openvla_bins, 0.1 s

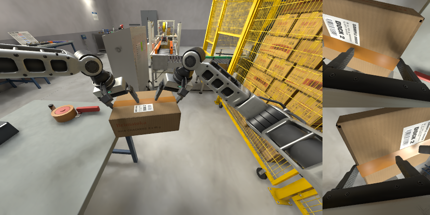R 28 -39 500, -36 56 74, -92 -11 -37, 97. L -165 -19 483, 22 52 82, -96 24 11, 110. Base. Head -8 38. Camera 458, 0 -79 -62

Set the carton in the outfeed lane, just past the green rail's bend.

128 128 128 128 128 128 219 128 128 128 128 128 128 255 128 128 127 128 128
